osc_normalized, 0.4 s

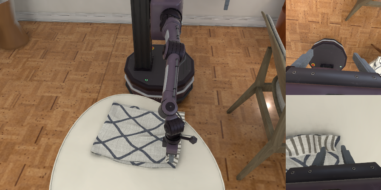R 112 -862 414, 0 -5 -100, -7 -100 5, 42. L 372 -49 765, 0 0 -100, 0 -100 0, 110. Camera 86 -1522 1489, -10 69 -71, 99 11 -3

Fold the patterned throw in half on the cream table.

[0.000, 0.003, -0.180, -0.034, 0.002, 0.041, 0.19, 0.000, 0.000, 0.000, 0.000, 0.000, 0.000, -1.00]
